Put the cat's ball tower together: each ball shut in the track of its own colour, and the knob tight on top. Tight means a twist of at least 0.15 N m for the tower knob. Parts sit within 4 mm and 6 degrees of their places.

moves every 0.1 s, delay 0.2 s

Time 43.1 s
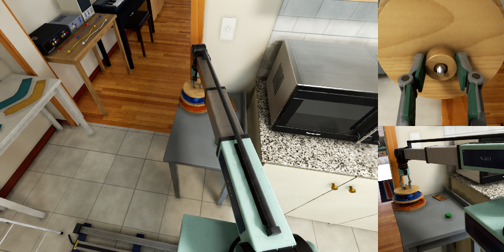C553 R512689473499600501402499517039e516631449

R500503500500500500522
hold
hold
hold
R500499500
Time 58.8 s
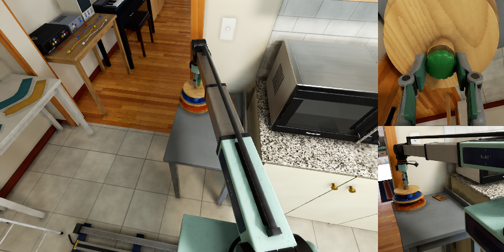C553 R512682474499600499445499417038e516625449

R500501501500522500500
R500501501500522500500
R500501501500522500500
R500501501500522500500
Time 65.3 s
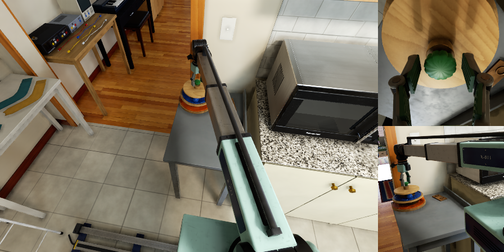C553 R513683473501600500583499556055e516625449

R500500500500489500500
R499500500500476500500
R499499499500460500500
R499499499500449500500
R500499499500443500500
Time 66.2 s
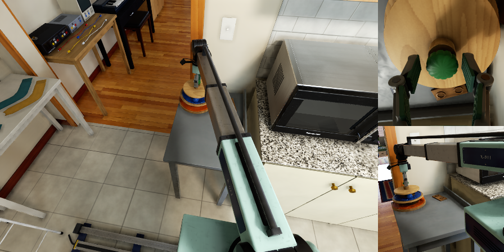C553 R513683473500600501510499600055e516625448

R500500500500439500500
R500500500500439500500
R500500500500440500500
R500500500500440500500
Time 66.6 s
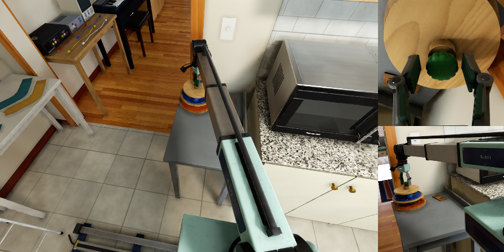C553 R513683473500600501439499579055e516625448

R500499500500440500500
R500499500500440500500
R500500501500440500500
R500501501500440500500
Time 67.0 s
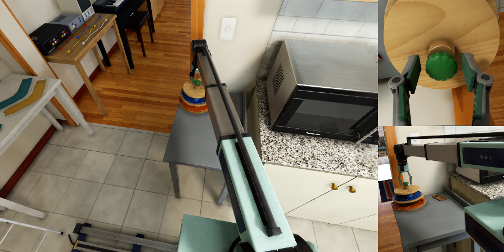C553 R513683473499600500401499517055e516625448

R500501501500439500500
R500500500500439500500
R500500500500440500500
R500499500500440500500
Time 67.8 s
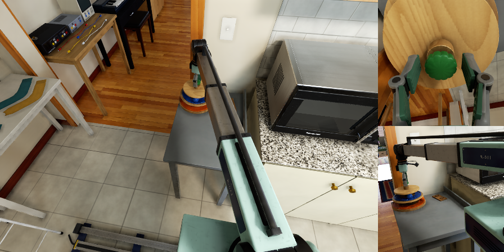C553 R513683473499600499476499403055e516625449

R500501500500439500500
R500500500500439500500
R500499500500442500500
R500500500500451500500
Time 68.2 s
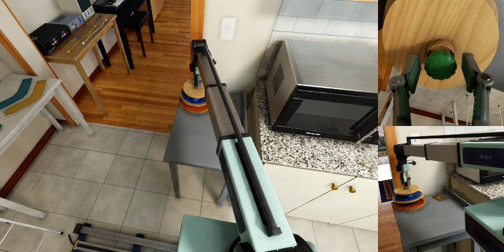C553 R513683473500600499548499412055e516625449

R500500500500464500500
R500501500500479500500
hold
hold
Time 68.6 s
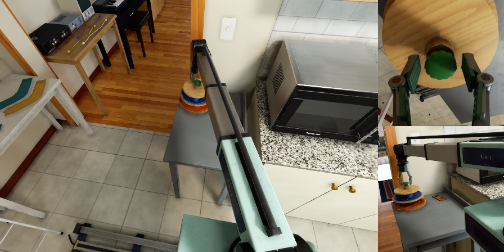C553 R513683473501600499588499452055e516625449

hold
hold
R500500500500500500460
R500500500500500500460
R500500500500500500460
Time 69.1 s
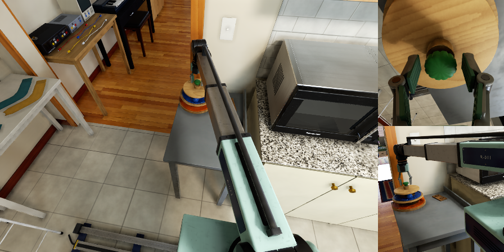C553 R513683473501600499590499456055e516625449

R500500500500500500460
R500500500500500500490
R500500500500500500490
R500500500500500500490
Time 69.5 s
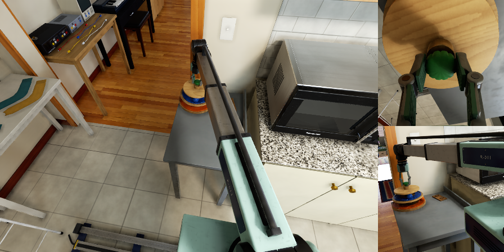C553 R513683473501600499590499456038e516625449

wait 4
R500500500500504500500
R500500499500509500500
R500500499500515500500
R500500500500519500500
R500500500500521500500
R500500500500522500500
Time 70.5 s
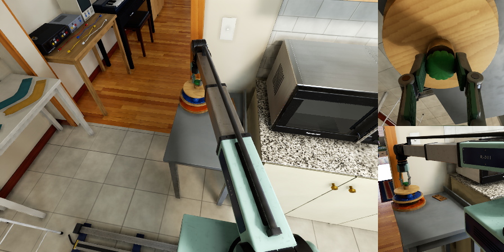C553 R513683473501600499584499445038e516625449

R500500500500523500500
R500500499500523500500
R500500499500522500500
R500500499500522500500
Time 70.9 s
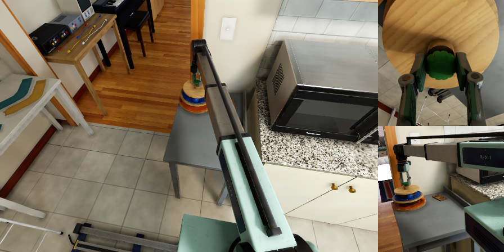C553 R513683473501600499565499424038e516625449

R500500499500522500500
R501500499500522500500
R501499500500522500500
R500499500500523500500
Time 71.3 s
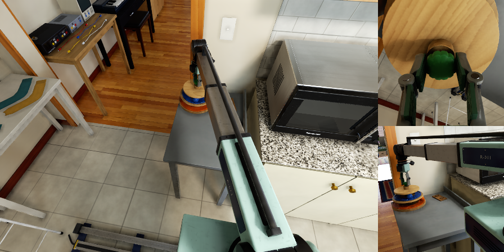C553 R513683473500600499542499409038e516625449

R500499500500523500500
R500499500500522500500
R501499500500522500500
R501499500500522500500
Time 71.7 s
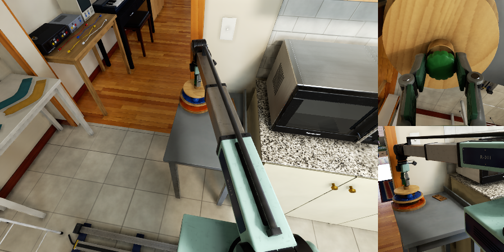C553 R513683473500600499515499401038e516625449

R500499500500522500500
R500499500500522500500
R500499500500522500500
R500499500500523500500
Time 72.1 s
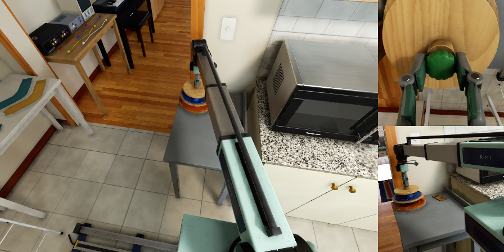C553 R513683473499600499484499401038e516625449

R500499500500523500500
R500499500500522500500
R500499500500522500500
R500499500500522500500
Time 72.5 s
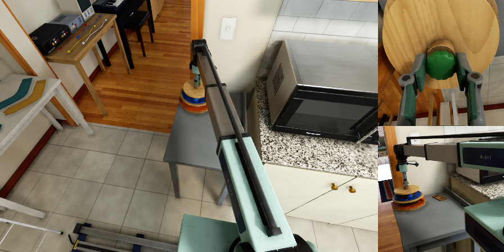C553 R512683473499600499461499408038e516625449

R500499500500522500500
R500499500500522500500
R500499500500522500500
R500499500500522500500
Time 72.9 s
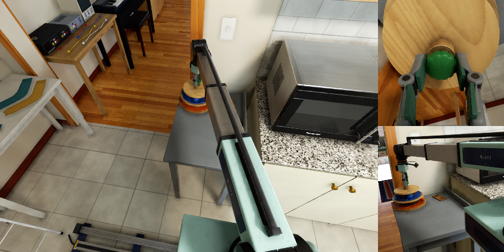C553 R512683473499600499434499425038e516625449

R500499500500522500500
R500499500500523500500
R500499499500523500500
R500499499500522500500
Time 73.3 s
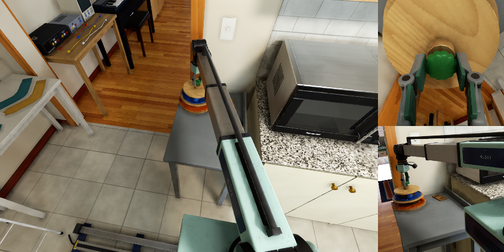C553 R512683473499600499418499443038e516625449

R500499499500522500500
R500499499500522500500
R500499499500522500500
R500499499500522500500
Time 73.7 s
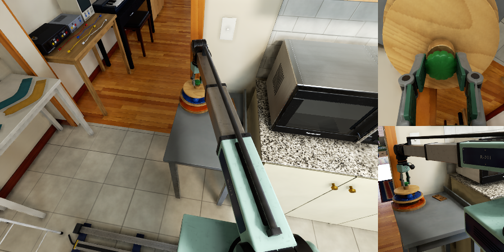C553 R512683473499600500405499468038e516625449

R500499499500522500500
R500499499500522500500
R500499499500518500500
R500499499500513500500
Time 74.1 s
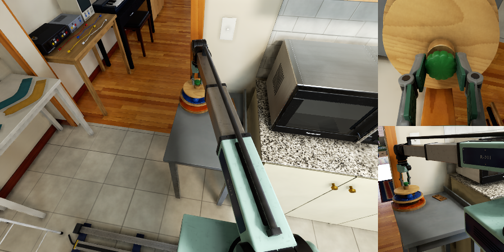C553 R512683473499600500400499495038e516625448

R500499499500508500500
hold
hold
hold
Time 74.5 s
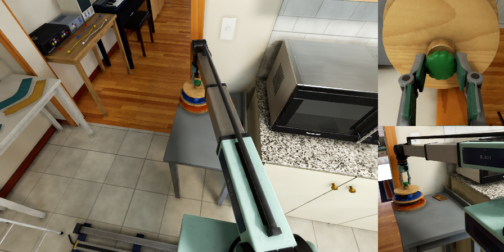C553 R512683473499600501401499511038e516625448

R500499499500503500500
R500499500500508500500
R500498500500514500500
R500498500500518500500
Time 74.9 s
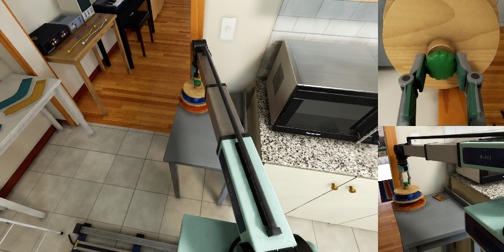C553 R512683473499600501401499514038e516625448

R500499500500520500500
R500499499500521500500
R500499499500522500500
R500499499500522500500
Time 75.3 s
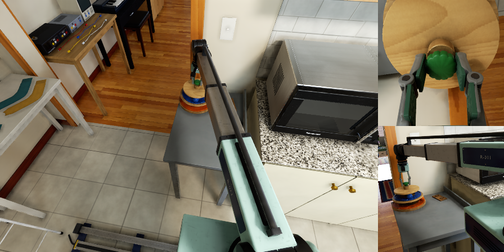C553 R513683473499600501406499535038e516625448

R500499499500522500500
R500499500500521500500
R500499500500521500500
R500499500500522500500
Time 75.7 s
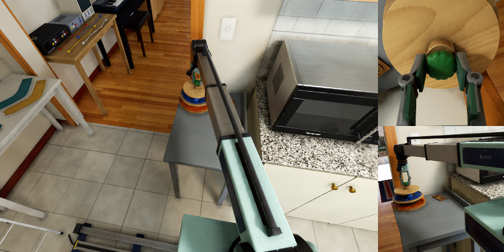C553 R513683473499600501419499559038e516625448

R500499500500522500500
R499499500500522500500
R500499500500521500500
R500499499500521500500
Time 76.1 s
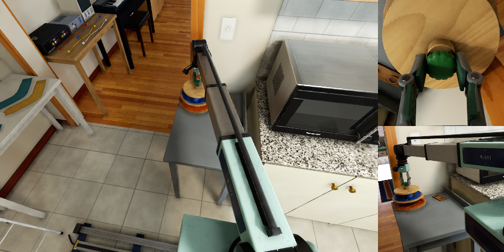C553 R513683474500600501438499579038e516625449

R500499500500522500500
R500499500500522500500
R500499500500522500500
R499499499500521500500
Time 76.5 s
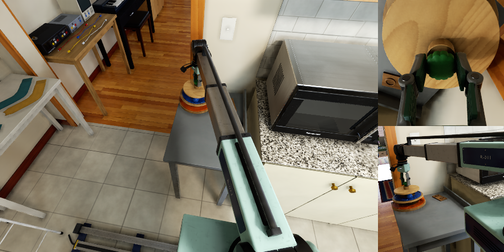C553 R513683473500600501465499594038e516625448

R499499500500521500500
R499499500500522500500
R499498500500522500500
R499498500500522500500
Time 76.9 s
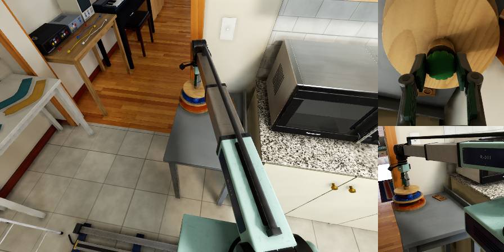C553 R513683473500600501487499599038e516625448

R499498500500521500500
R500498500500521500500
R500498500500522500500
R500498500500522500500
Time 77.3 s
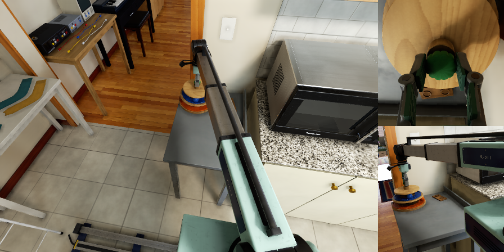C553 R513683473501600501518499598038e516625448

R499498500500522500500
R499498500500521500500
R499498500500521500500
R499499500500522500500
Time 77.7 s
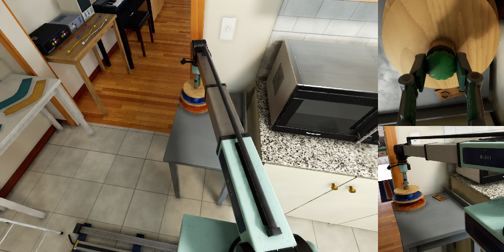C553 R513683473501600501541499591038e516625448

R499499499500522500500
R499499500500522500500
R499499500500521500500
R500498500500521500500
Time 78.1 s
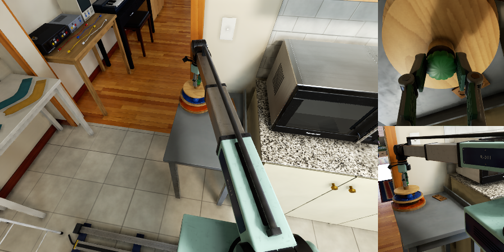C553 R513683473501600501567499575038e516625448

R500498500500517500500
R500498500500513500500
R500498500500507500500
hold
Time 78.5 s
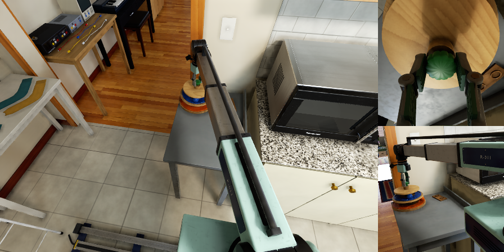C553 R513683473501600500581499558038e516625448

hold
hold
R500498500500500500517
hold
hold
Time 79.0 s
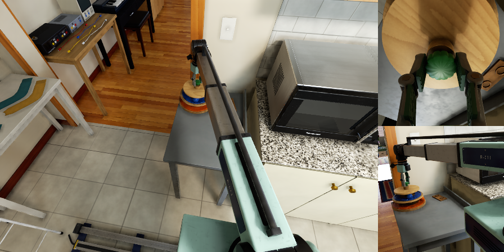C553 R513683473501600500583499556038e516625448

R500500499
hold
hold
hold
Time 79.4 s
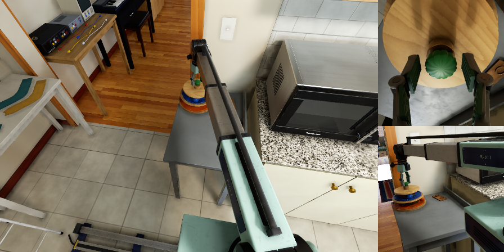C553 R513683473501600500583499556055e516625449

hold
R500500500500489500500
R500500501500476500500
R500500501500460500500
R500500501500449500500
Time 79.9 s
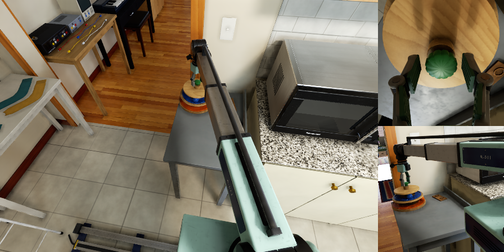C553 R513683473501600501571499570055e516625449

R500500500500443500500
R500500500500441500500
R500500499500440500500
R500500499500439500500
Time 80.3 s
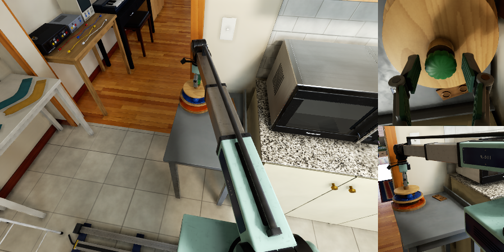C553 R513683474501600501519499598055e516625449

R500500500500439500500
R500500500500440500500
R500500500500440500500
R500500500500440500500
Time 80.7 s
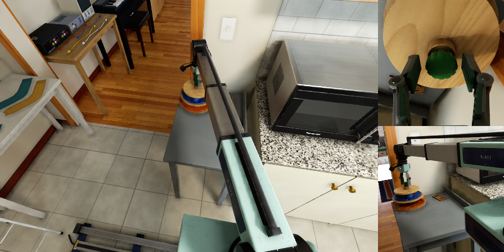C553 R513683473500600501439499580055e516625448

R500500500500440500500
R500500500500440500500
R500499500500440500500
R500499501500439499500
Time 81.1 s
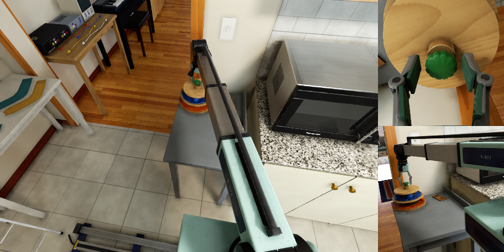C553 R513683473499600501404499526055e516625448

R500499501500439499500
R499500501500440500500
R500500500500440500500
R500500500500440500500
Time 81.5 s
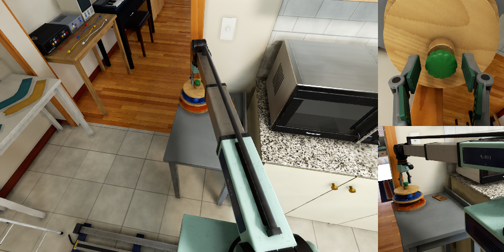C553 R512682474499600500412499453055e516625449

R500500499500440500500
R500500500500440500500
R500501500500440500500
R500501500500439500500
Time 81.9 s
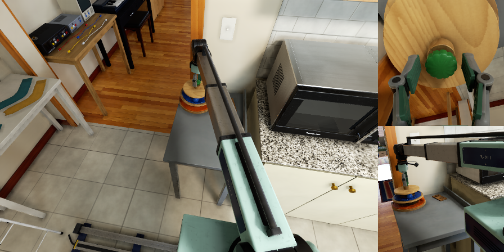C553 R512682473499600499466499406055e516625449

R500501500500439500500
R500500500500440500500
R500500500500440500500
R500500499500442500500
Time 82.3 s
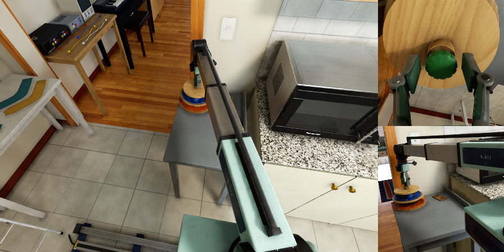C553 R513683473500600499540499408055e516625449

R500500499500451500500
R500500500500463500500
R500500500500479500500
hold
